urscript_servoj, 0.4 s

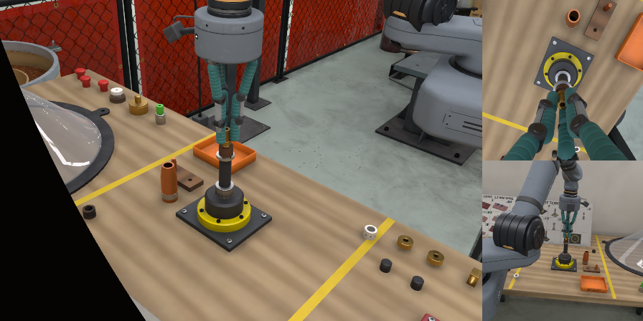R joints -14 -49 36 84 -19 70 167, 403 410 187, 0 0 -100, 83 -55 0, 12. Torso joints 782. Base. Camera 55 963 558, 42 -73 -55, -85 -52 4
servoj([-0.2438, -0.8519, 0.6345, 1.4656, -0.3323, 1.2208, 2.9159])
rq_move(230)
set_torso([0.782])
set_base([0.000, 0.000, 0.0000])

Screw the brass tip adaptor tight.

servoj([-0.2461, -0.8518, 0.6352, 1.4642, -0.3325, 1.2222, 2.9167])
rq_move(201)
set_base([0.000, 0.000, -0.0001])
